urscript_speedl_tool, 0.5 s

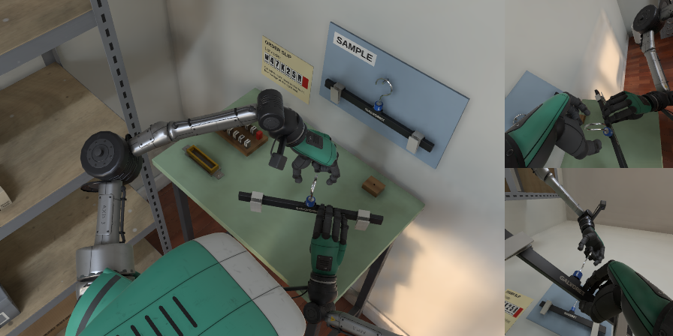R 168 979 624, 18 -5 98, -6 -100 -4, 18, tips 15 26 124, 20 59 126, 4 59 126, -13 58 122, -27 55 109. L 136 867 639, -1 100 3, -100 -1 7, 33, tips 14 -14 125, 15 -80 126, 6 -44 74, -9 -40 66, -21 -39 60. Base. Camera 1144, 0 79 61, 100 0 0

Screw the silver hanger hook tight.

speedl(in_tool([0.000, 0.000, 0.000, 0.00, 0.00, 0.00]), a=5) # right
rq_move(246) # right
set_thumb([0.000, 0.000, 0.000]) # right
set_index([0.000, 0.000, 0.000]) # right
set_middle([0.000, 0.000, 0.000]) # right
set_ring([0.000, 0.000, 0.000]) # right
set_little([0.000, 0.000, 0.000]) # right
speedl(in_tool([0.000, 0.000, 0.000, 0.00, 0.01, -2.17]), a=5) # left
rq_move(165) # left
set_thumb([0.000, 0.000, 0.000]) # left
set_index([0.000, 0.000, 0.000]) # left
set_middle([0.000, 0.000, 0.000]) # left
set_ring([0.000, 0.000, 0.000]) # left
set_little([0.000, 0.000, 0.000]) # left
set_base([0.000, 0.000, 0.000])
